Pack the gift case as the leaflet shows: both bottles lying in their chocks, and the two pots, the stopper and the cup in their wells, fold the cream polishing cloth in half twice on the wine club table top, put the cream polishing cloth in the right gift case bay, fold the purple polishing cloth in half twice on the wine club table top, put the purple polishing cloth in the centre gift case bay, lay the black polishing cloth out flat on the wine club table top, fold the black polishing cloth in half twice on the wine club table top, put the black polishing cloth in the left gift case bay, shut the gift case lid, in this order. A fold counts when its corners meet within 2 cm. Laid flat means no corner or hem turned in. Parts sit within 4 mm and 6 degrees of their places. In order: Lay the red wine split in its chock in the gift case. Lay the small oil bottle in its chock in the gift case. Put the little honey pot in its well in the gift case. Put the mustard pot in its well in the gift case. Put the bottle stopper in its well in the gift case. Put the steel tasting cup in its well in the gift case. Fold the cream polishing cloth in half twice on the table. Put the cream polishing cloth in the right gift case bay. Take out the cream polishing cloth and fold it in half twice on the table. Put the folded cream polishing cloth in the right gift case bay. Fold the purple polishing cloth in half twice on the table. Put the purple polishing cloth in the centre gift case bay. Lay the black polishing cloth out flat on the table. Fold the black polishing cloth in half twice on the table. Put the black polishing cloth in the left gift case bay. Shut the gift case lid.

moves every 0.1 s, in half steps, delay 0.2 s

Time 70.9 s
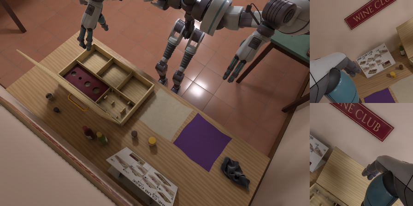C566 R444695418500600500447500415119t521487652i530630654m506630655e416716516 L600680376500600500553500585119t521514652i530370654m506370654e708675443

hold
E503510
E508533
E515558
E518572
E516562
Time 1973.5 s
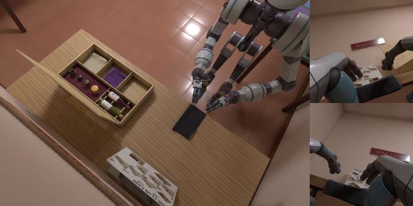C566 R605847409487543411472412462086t521505653i530611655m506611654e658842573 L628848393419543461528588538086t521495653i530389655m506389654e789833451

hold
L500500500498500501500
R498500497 L498500497
R495500493 L495500493
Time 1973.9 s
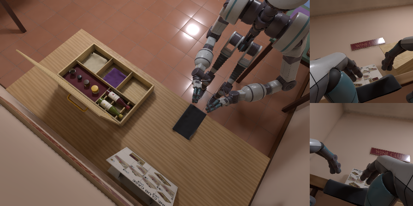C566 R605847409487543411472412462086t521505653i530611655m506611654e658841573 L628847393419543461528588538086t521495653i530389655m506389654e789833451

R493500490498500501500t500499500i500501500m500501500 L491500491t500501500i500499500m500499500e490504497
R493502490 L490500490e490504497
R495502489 L491500491e491504494
R496502491 L493500490498502501500e491502491
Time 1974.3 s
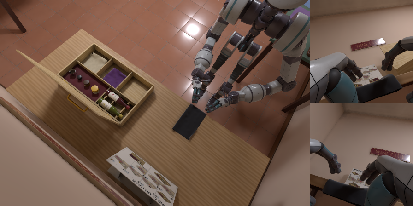C566 R604847408487543411472412462086t521505653i530611655m506611654e657842572 L627848392419543460528588538086t521495653i530389655m505389654e788834450

R496502491m500501500 L493502490t500501500m500499500e493502490
R496500491t500499500 L493500490e493502490
R496502491 L493502493e491502491
R496500491498500501500 L491500491
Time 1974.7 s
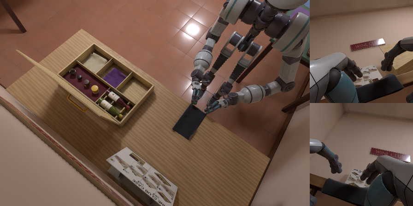C566 R603848406486542410472412462087t521504653i530612655m506612654e656843569 L625847390418542461528589537087t521496653i530388655m505388654e786834448

R495500489 L491500491498500501500
R495502489i500501500m500501500 L493502490t500501500i500499500m500499500
R493502490 L493502490
R494502492 L491502491
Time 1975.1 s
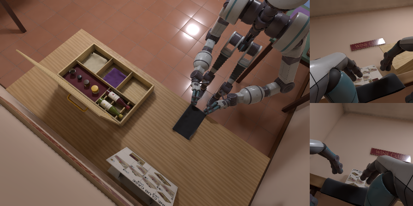C566 R602848404486542410473411463088t521504653i530612655m506612654e656843567 L623848388418542461527589537088t521496653i530388655m505388654e785834446

R495500489 L490500493
R495500489 L491500491498500501500
R495500489498500501500 L493502490
R493502490 L493502490
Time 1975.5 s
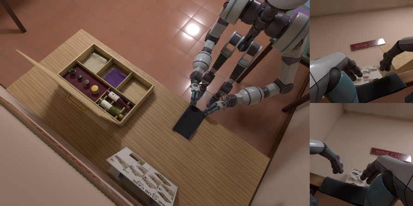C566 R601848402486542410473411463089t521503653i530613655m506613654e654844565 L622848386418541461527589536090t521497653i530387655m505387654e783835445

R493502490 L491502491
R493500490 L490500490
R494500492 L493500490
R495500489 L493498490
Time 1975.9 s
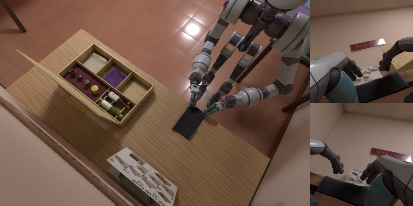C566 R599848400486541410473411464089t521503653i530613655m506613654e653845563 L620848384418540460527590536090t521497653i530387655m505387654e781835442

R495500489 L493498490
R495498489 L491498491
R493500490 L493500490
R493500490 L493500490
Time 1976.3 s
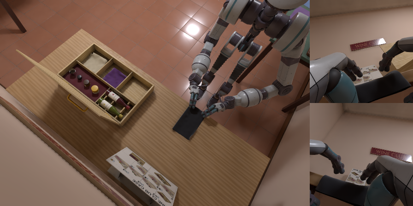C566 R598848398486541410473411464089t521503653i530613655m506613654e652845561 L618848382418540460527589536090t521497653i530387655m505387654e779835441

R494500492m500499500 L493498490t500499500m500501500
R494498492 L493498490
R494496492t500502500i500499500 L494496492i500501500
R495494496 L497496495t500498500
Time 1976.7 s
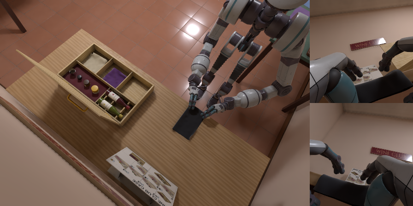C566 R597848396486541410473411463089t521503653i530613655m506613654e651846559 L617848380418540460527590536090t521497653i530387655m505387654e778836440

R497494500t500508500i500496500m500498500 L499494498t500492500i499505500m500503500
R500494503t500502500i500498500m500497500 L501494502t500498500i500502500
R502494503t500504500i500498500m500498500 L503492505t500496500i500502500m500502500
R505494507t501513500i500491500m500494500 L505494507t501487500i500509500m500506500e504504517
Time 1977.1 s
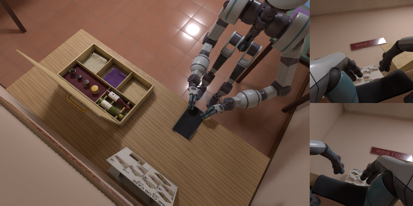C566 R596847395486541410473411463086t521506653i530611655m506612654e649846558 L616847379418540460527589536086t521494653i530389655m505388654e777836439

R506494508t500502500i500498500m500498500 L506494508t500498500i500502500m500503500e504502517
R506496508t500501500i500496500m500496500 L506494508i500499500m500501500
R506494508m500498500 L506494508t499504500i500499500m500502500
R506496508t500501500i500496500m500496500 L507498510t500499500i500504500m500504500
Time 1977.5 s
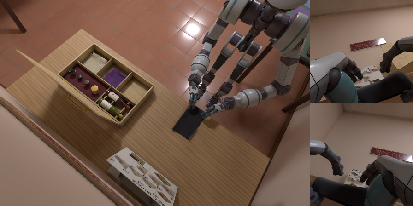C566 R597846396486541410473411463070t522516653i530605655m506607654e650845560 L617846380418541460527589536070t522485653i530396655m506394654e778836442

R506494508i500499500m500499500 L507496510i500504500
R507496510t500501500m500499500 L507496510t500496500i500504500m500504500
R507496510t500503500i500497500m500497500 L507496510i500501500m500501500
R506496508t500505500i500496500m500498500 L507496510t500501500i500500499
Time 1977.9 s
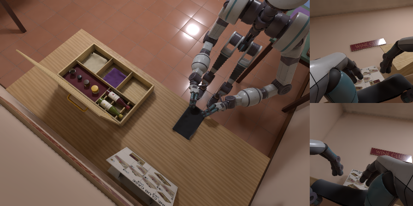C566 R598845397486541410473411463070t522513653i530603655m506604654e650845561 L618845382418541460527589536071t521487653i530397655m506397654e779836443

R505494507t500499500i500500499m500499500 L506494508t500498500i500503500m500503500
R506494508t500501500i500499500m500498500 L505494507t500497500i500502500m500502500
R506494508t500503500i500496500m500495500 L506494505t501486499i500509500m500505499
R505494507 L506494505t500499500i500501500m500502500
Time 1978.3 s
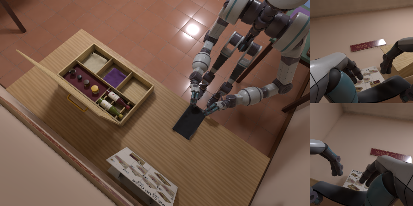C566 R599844399486541410473411463065t522516653i530600655m506602654e651844563 L620844384418541460527589536068t521486653i530398654m506398654e781836445

R505494507t500504500i500495500m500495500 L506494505t500499500i500504500m500504500
R503494505t500505500i500496500m500498500 L503494505t500497500i500504500m500502500
R503494505t500499500i500499500 L502494503t501485498i500511499m500504499
R502492503t500502500i500497500m500497500 L502494503t500499500i500501500m500501500
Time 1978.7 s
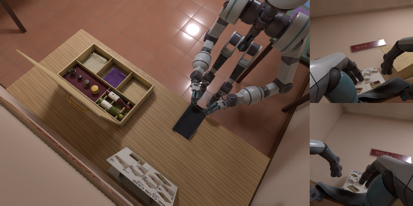C566 R600843401486541410473411463058t522519653i530597655m506598654e652844565 L621843385418541460527589536058t522480653i530403655m506402654e782835446

R502494503t500499500i500499500m500499500 L502494503t499501500i500501500m500504500
R504494502t500510499i500493499m500497499 L502494503t499499500i500502500m500501500
R504494502t500501500i500498500m500498500 L502494503t500502500i500500501m500500501
R502494503t500504500i500496500m500495500 L501494504t500498500i500502500m500502500
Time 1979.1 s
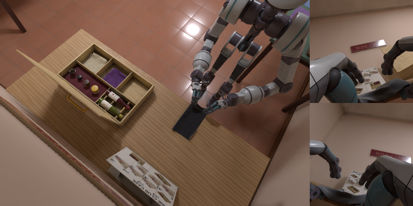C566 R601841402486541410473411463054t522520653i530594655m506595654e652844566 L621841386418541460527589536048t522475653i530408654m506405654e783835447

R502494503t500503500i500497500 L501494504t500498500i500503500m500504500
R502494503m500495500 L502494503m500505500
Rt499500500i501500500m500500501 Lm500505500
Rt500508498i500495499m500497499 Lt500495500i500504500m500501500
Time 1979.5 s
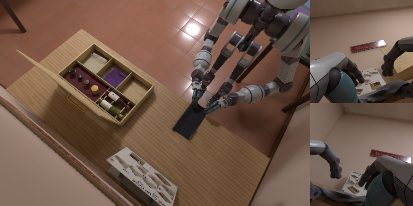C566 R602840402486541410473411463045t522525653i529589654m506591654e652843567 L622840387418541460527589536044t521474653i530410655m506408654e783836448

R500500500t500501500i500499500m500498500 Lt500502500i500500501
Ri499500500m500499499 Lt500499500i500501500m500502500
Rt500506500i500497500m500497500 L500498500t500497500i500503499
Rt500500501i500500501m500499501 Lt500501500i500500499m500500501
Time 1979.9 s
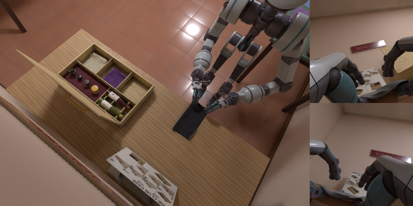C566 R602840402486541410473411463035t522531652i530585654m506588654e652843567 L622840387418541460527589536037t522470653i530415655m506411654e783836449

Rt500505499i500497500m500498500 Lt500500501i500498500m500501500
Rt500497500i500502500m500500501 Lt500501500i500498500
Rt500498500i500501500
hold
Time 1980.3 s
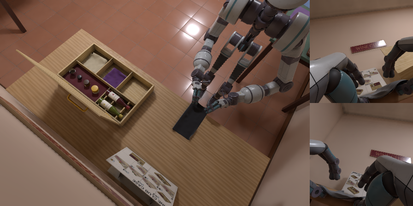C566 R602840402486541410473411463033t522532653i530585655m506586655e652843567 L622839387418541460527589536037t521471653i530415654m506412655e783836449

hold
R502502503t500500501i500499500m500497499 L503504505t500499500m500501500
R502504506t500504500i500496500m500494499 L507506507502498499500t500496500i500503500m500505500
R502506506t500508500i500492500 L507508507t500492500i500507500m500508500
R502506506t500507500i500490500m500494500 L505508507t500490500i500510500m500510500
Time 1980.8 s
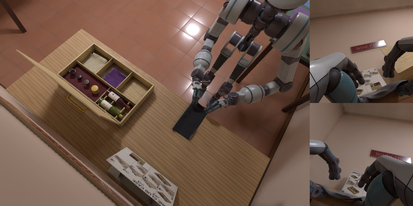C566 R602840403486541410473411463036t521530653i530586655m506586655e652843567 L622840387418541460527589536036t522470653i530414654m506414654e783835449

R503508505t500508500i500489500m500493500 L505510504t500490500i500510500m500510500
R502510503t500504500i500495500m500495500 L504510502t500497500i500504500m500505500
R502508503t500504500i500495500m500495500 L502508503t500497500i500504500m500505500
R502506503t500504500i500495500m500495500 L501508504t500497500i500504500m500505500
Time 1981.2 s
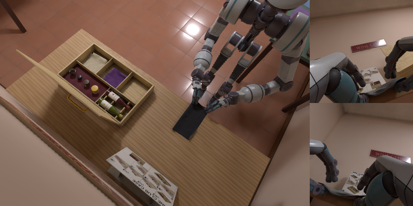C566 R602841404486541410473411463019t522538653i529576655m506578654e654843568 L624841388418541460527589537016t522460653i530424654m506424655e784835450

R503504500t500504500i500495500 L502504503m500505500
Rt500505500i500494500m500495500 Lt500496500i500504500m500505500
Rt500505500i500494500m500495500 Lt500496500i500504500m500505500
Rt500505500i500494500m500495500 Lt499496500i500504500m500505500
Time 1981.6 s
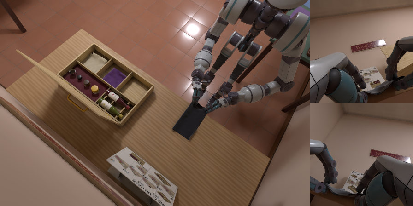C566 R603843404486541410473411463008t522543653i529570655m506572654e655843569 L624843389418541460527589537007t522457653i530428654m506430655e785835450

Rt499505500i500494499m500495500 Lt499496500i500505500m500505500
Rt500506500m500495500 Lt500496500i500505500m500505500
Rt500504499m500495500 Lt500495500i500505500
Rt500507498i500494498m500498499 Lt500493499i500506499
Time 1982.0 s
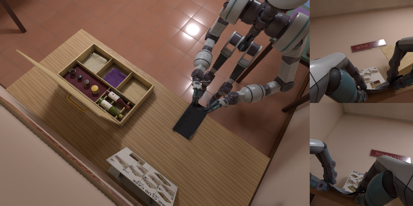C566 R603843404486541410473411463000t522546654i530565656m506566655e655843568 L624843389418541460527589537000t521453653i530432655m506435655e785835450

Rt501512496i500491497m500497498 Lt500494498i500504498m500503498
Rt501517495i499488496m500496498 Lt501489497i500508498m500504498
Rt501517495m500496498 Lt501484495i499511496m501505497
Lm501505498
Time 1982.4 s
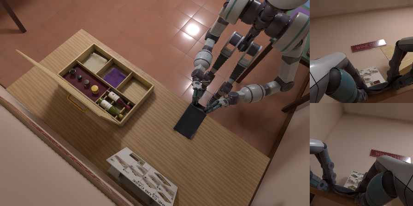C566 R603843404486541410473411463000t521546654i530565656m506563655e655843568 L624843389418541460527589537000t521453654i530434656m506438655e785835450

Lt501484495i499511496
hold
Ri500487496
hold
R500498500502500499500
R497494500505500497500 L499496498503500498500e491510526
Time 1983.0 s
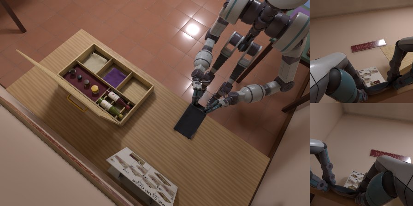C566 R603843404486541410473411463000t521546654i530564655m506562654e655843568 L624843389418541460527589537000t521454654i530436655m506439655e785835450

R497488500507500495500 L498490497508500494500e484518550
R496484498510500493500 L497490495512498489500e471524577
R498482497511500492500 L497484495512500489500
R497480495513500491500 L496470498509502496500e477514543
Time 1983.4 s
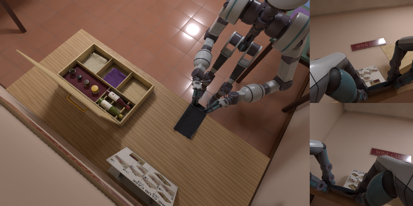C566 R603842404487544411471412461000t520546654i531563655m506562654e652843570 L624842389419544461529588539000t521454654i530436655m506440655e784836454

R495480496513500491500 L496464498510502497500e519486440
R495476493515500490500 L496472491513500491500e544462366
R496478491515500490500 L497484490517500486500e541450353
R493478490516500488500e413486498 L494484492517500486500e526450364
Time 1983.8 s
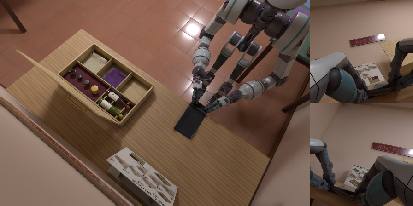C566 R602838404490552415466418454000t520546654i531563655m506562654e641842572 L623837388421550465533583545000t521454654i530436655m506439655e781839460

R490476493517500486500e402484493 L493478493518500487500e513448373
R489474491518500484500e398482484 L490476490521500485500e502448378
R491476487523498484500e401480475 L490476485523500484500
R491476484523498484500e404480465 L490476483522502482500
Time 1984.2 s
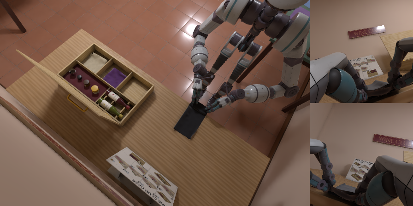C566 R601834402495562422459427445000t520546654i531563655m506562654e624839571 L622834386426561471540574555000t521453654i530436655m506440655e787829432

R488476484523500484500e411478460 L490474483522502482500
R487478485523500484500e417478456 L488474484523500481500
R485474486523498484500e423478450 L488474484524500483500
R486476483524498483500e431480444 L488480484523502481500
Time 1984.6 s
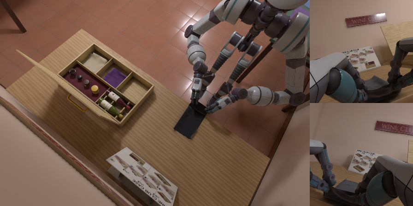C566 R599830399503573432451442435000t520546654i531563655m506562654e606836565 L620829384434573482547559565000t521453654i530436655m506440655e784819411

R485476479524500483500e435480436 L488476479523502481500
R485478476524500483500e441478431 L485476476524500483500
R483482476526500481500 L483478473524500483500
R481478474524498483500 L483478473524500483500
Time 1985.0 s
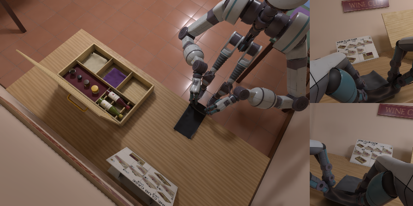C566 R597825396512582445446459427000t519546654i531563655m506562654e592832554 L618825381443582495554542573000t521453654i530436655m506440655e778811397

R480478472524498483500 L483480473525500480500
R480482472526500481500 L481482474525500480500
R479484473526500481500 L480482472525502480500
R479486473524500483500 L480486472524500483500
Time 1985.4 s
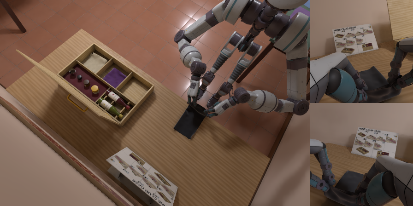C566 R594822392524588460442479421000t519546654i531562655m506562654e582828539 L615822376454588510558521579000t521453654i530436655m506440655e769804386

R478486472523500484500 L478488469523500484500
R478490469521500485500 L478492469521500485500e451474469
R477494467522500487500 L477494467520500483500
R474498467522500487500 L476496466518500484500
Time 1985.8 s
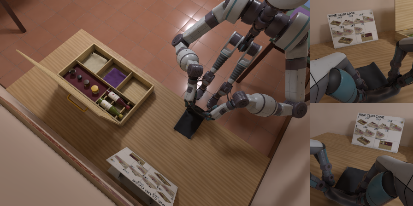C566 R590819387535590475441501420000t519546654i531562655m506562654e576823524 L611819371466590525559500581000t521453654i530436655m506440655e759799379

R474498467520500486500 L475496464520500486500
R474500467520500486500 L476498466520500486500
R474500467520500486500 L477500467520500486500
R477500467518500487500 L477502467517500486500
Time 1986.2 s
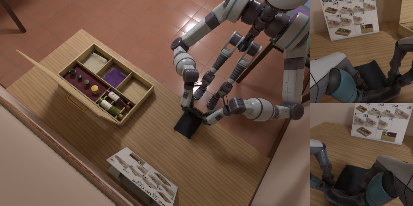C566 R586818381545589489442519421000t519546654i531562655m506562654e573818511 L607818365475589538558482579000t521453654i530436655m506440655e748795373

R479504471516500488500 L479506471517500486500
R481508474515500490500 L480508472515500487500
R481510477515500490500 L483512476515500490500
R481512477515500490500 L484514477513500491500
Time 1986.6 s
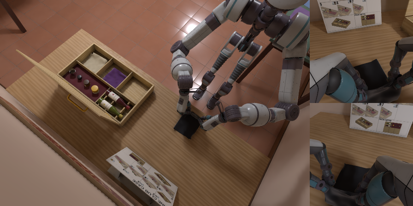C566 R581819375553585501445535424000t519546654i531562655m506562654e571813499 L603818359484585550556465575000t521453654i530436655m506440655e737792371

R483514476513500491500 L482514478513500491500
R484514474513500491500 L481514477512500489500
R484516477514500492500 L481514477512500489500
R484514477513500491500 L483512476512500489500
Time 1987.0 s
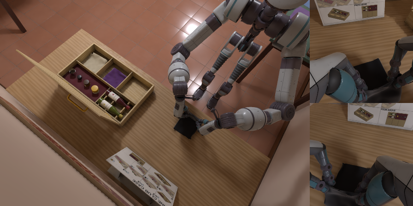C566 R578821370560580509448547429000t519546654i531562655m506562654e571809490 L599821355491580559553454571000t521453654i530436655m506439655e728790370

R485516479513500491500 L484516477515500490500
R486512480511500492500 L486514480511500492500
R490508485509500496500 L491510487508500494500
R494504492506500498500 L495506493
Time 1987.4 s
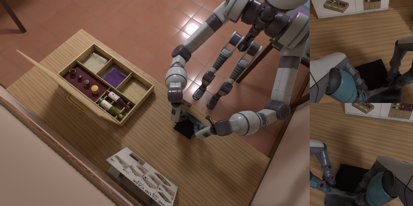C566 R575824366565574517452558434000t519546654i531562655m506562654e572804482 L596824350497574567549443566000t521453654i530436655m506439655e718787369

L499502496500498497500
hold
L500498500500500500500
hold
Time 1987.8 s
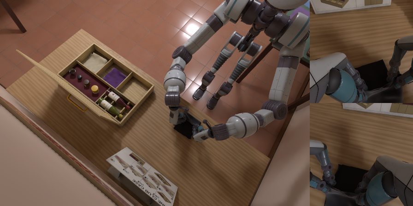C566 R573825364567571521454562437000t519546654i531562655m506562654e572801477 L595825348499571570547439563000t521453654i530436655m506439655e714786370

hold
R496504498500502497500 L498504497502500499500
R494506495502502496500 L495506493503500498500
R491510491507500495500 L492510489507500495500
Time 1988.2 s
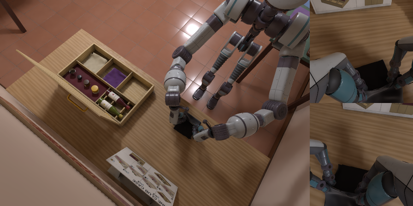C566 R573825364567571521454562437000t519546654i531562655m506562654e572801478 L595825348499571570547438563000t521453654i530436655m506439655e714786370

R491512487507500495500 L491512487507500493500
R490514485508500494500 L490516485507500493500
R488514486508500494500 L490514485507500495500
R489512488507500495500 L491512487507500495500
